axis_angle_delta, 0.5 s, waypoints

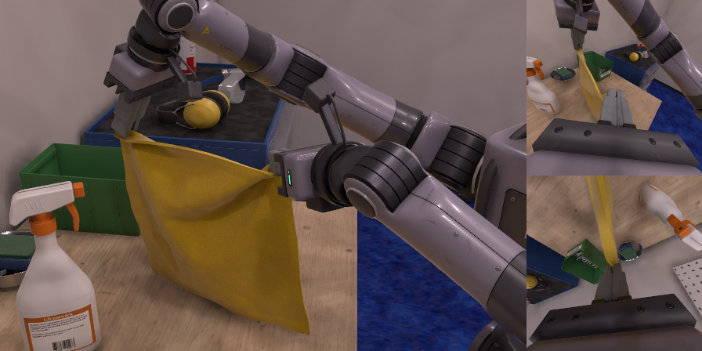R 490 -527 308, 18 -42 -89, 92 38 0, 4. L 390 -283 312, -15 -94 -29, -99 17 -1, 3. Camera 828 255 629, -54 -72 -44, -80 60 1

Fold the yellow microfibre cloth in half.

right position: -3.7 -2.5 -0.1; rotation: -0.33 -0.18 -0.93 5.7; gripper: 0.7
left position: -0.8 -0.5 -0.2; rotation: -0.79 0.37 0.48 1.5; gripper: 0.0
